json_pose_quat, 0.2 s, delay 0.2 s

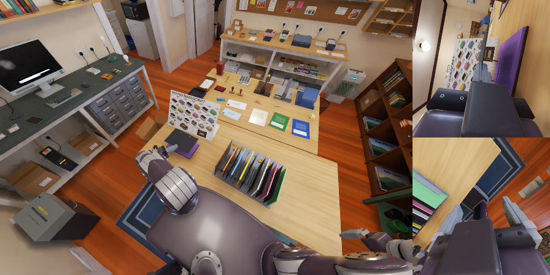R 255 -418 307, 1 -1 -100, -56 -83 0, 94. L 329 508 82, 89 -45 2, 1 -2 -100, 1. Base. Head 33 54. Camera 2 41 914, 50 32 -81, 54 -84 0
{"right": {"position": [0.255, -0.418, 0.307], "rotation": [0.003, 0.956, -0.292, 0.005], "gripper": 0.094}, "left": {"position": [0.329, 0.508, 0.082], "rotation": [0.368, -0.371, 0.595, -0.611], "gripper": 0.001}, "base": [0.000, 0.000, 0.000], "head": [0.573, 0.937]}

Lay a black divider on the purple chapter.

{"right": {"position": [0.255, -0.417, 0.307], "rotation": [0.002, 0.956, -0.292, 0.005]}, "left": {"position": [0.330, 0.507, 0.078], "rotation": [0.365, -0.375, 0.595, -0.610], "gripper": 0.000}}
